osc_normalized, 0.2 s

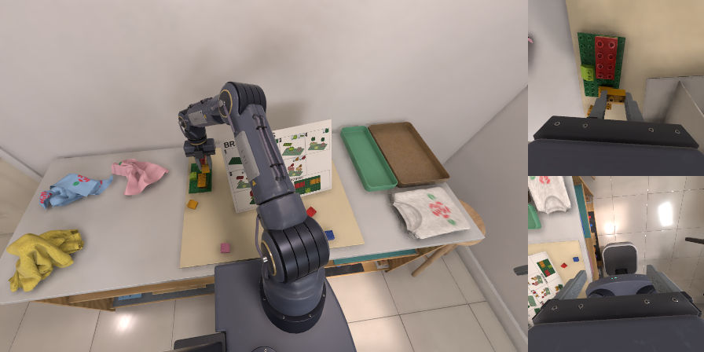R 375 32 485, 0 0 -100, 0 -100 0, 110. L -182 662 101, -1 -18 -98, 100 -2 0, 30. Base. Head 82 55. Camera -19 74 832, 8 57 -82, 99 -14 0

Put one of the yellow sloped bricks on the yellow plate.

[-0.002, -0.001, 0.001, 0.000, 0.000, 0.000, -1.00, -0.091, -0.048, -0.025, 0.000, 0.000, 0.000, 1.00, 0.000, 0.000, 0.000, 0.000, 0.000]
